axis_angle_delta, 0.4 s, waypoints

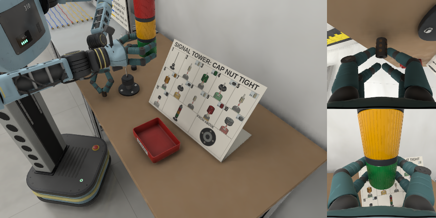R 583 -81 346, 80 61 0, 61 -80 0, 48, tips 18 -32 130, 19 33 131, -19 33 131, -19 -32 131. L 343 25 56, 20 -65 -73, 95 30 0, 18, tips 18 17 131, 19 -17 131, -19 -8 128, -19 8 128. Base. Camera 724 -710 691, -10 71 -70, 99 14 0

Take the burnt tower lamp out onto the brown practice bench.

right position: 0.0 0.0 0.0; gripper: 3.4; thumb: 0.0 3.2 -1.1; index: 0.0 -5.0 -2.8; middle: 0.0 -5.0 -2.6; ring: 0.0 4.9 -2.6
left position: -0.1 0.1 -1.4; rotation: -0.60 0.73 0.34 0.1; gripper: 0.3; thumb: 0.0 -0.6 -0.2; index: -0.1 1.0 -0.4; middle: 0.0 0.0 0.0; ring: 0.0 0.0 0.0
base: 0.0 0.0 0.0
